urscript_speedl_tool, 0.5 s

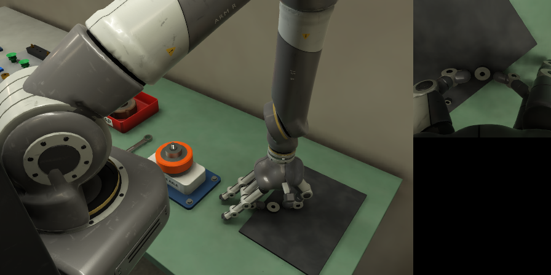R 153 714 588, 0 100 0, -100 0 -3, 44, tips 0 -35 158, 30 121 160, 0 32 160, -30 123 159. Base. Camera 727, -1 63 77, 100 2 0

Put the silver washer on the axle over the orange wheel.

speedl(in_tool([0.000, -0.002, 0.001, 0.00, 0.00, 0.00]), a=5)
rq_move(220)
set_thumb([0.000, 0.020, 0.000])
set_index([0.000, 0.000, 0.000])
set_middle([0.000, -0.018, 0.001])
set_ring([0.000, 0.000, 0.000])
set_base([0.000, 0.000, 0.000])
